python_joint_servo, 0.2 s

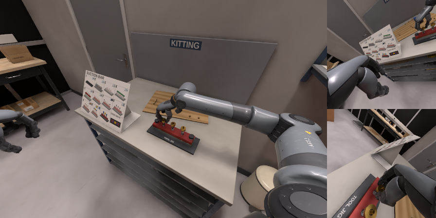R joints 47 68 -48 112 78 -55 3, 589 -166 954, -1 0 -100, 67 74 -1, 18, tips 17 30 123, 25 64 124, 6 65 124, -13 40 59. L joints 76 126 -60 142 105 -51 25, 449 301 1129, 0 -1 -100, -96 29 0, 32, tips 17 -22 124, 26 -71 124, 6 -71 124, -13 -40 67. Torso joints 645. Base. Head -17 38. Camera 131 -24 1412, 75 -23 -62, -29 -96 0
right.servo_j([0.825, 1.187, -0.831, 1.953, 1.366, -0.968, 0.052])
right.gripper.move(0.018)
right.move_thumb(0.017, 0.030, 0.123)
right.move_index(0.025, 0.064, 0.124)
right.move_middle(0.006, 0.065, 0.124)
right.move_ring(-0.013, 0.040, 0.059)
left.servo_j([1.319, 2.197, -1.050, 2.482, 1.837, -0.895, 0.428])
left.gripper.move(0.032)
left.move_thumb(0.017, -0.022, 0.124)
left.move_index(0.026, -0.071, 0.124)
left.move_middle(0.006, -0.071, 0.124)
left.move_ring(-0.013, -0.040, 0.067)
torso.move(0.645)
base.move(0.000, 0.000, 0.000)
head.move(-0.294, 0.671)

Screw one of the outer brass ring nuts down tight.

right.servo_j([0.706, 1.102, -0.773, 2.055, 0.894, -1.126, 0.671])
right.gripper.move(0.003)
right.move_thumb(0.018, 0.045, 0.118)
right.move_index(0.025, 0.057, 0.122)
right.move_middle(0.006, 0.056, 0.121)
right.move_ring(-0.013, 0.041, 0.058)
left.servo_j([1.316, 2.196, -1.052, 2.484, 1.831, -0.891, 0.431])
left.move_ring(-0.013, -0.040, 0.066)
torso.move(0.646)
